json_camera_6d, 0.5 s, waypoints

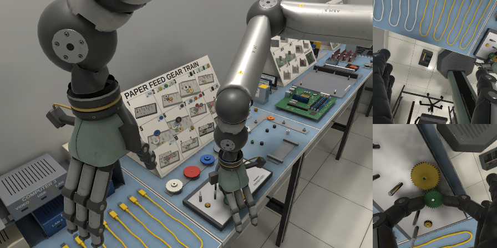R 121 213 744, 9 80 59, 37 52 -77, 22, tips 0 -23 129, 23 82 143, 0 17 131, -23 83 143. L -99 103 409, 5 83 55, 49 -50 71, 126, tips 0 76 145, 23 -74 147, 0 -74 147, -23 -74 147. Base. Camera 1426, -5 -83 -55
{"right": {"position": [0.121, 0.213, 0.744], "rotation": [0.923, -0.290, 0.254, 0.374, 0.518, -0.769], "gripper": 0.022, "thumb": [0.000, -0.023, 0.129], "index": [0.023, 0.082, 0.143], "middle": [0.000, 0.017, 0.131], "ring": [-0.023, 0.083, 0.143]}, "left": {"position": [-0.099, 0.103, 0.409], "rotation": [-0.868, -0.233, 0.439, 0.494, -0.500, 0.711], "gripper": 0.126, "thumb": [0.000, 0.076, 0.145], "index": [0.023, -0.074, 0.147], "middle": [0.000, -0.074, 0.147], "ring": [-0.023, -0.074, 0.147]}, "base": [0.000, 0.000, 0.000]}

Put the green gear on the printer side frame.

{"right": {"position": [0.122, 0.216, 0.746], "rotation": [0.923, -0.290, 0.254, 0.374, 0.517, -0.770], "gripper": 0.007, "thumb": [0.000, -0.019, 0.127], "index": [0.023, 0.083, 0.143], "middle": [0.000, 0.013, 0.129], "ring": [-0.023, 0.083, 0.142]}, "left": {"position": [-0.099, 0.103, 0.409], "rotation": [-0.868, -0.233, 0.439, 0.494, -0.499, 0.712], "gripper": 0.126, "thumb": [0.000, 0.076, 0.145], "index": [0.023, -0.074, 0.147], "middle": [0.000, -0.074, 0.147], "ring": [-0.023, -0.074, 0.147]}, "base": [0.000, 0.000, 0.000]}
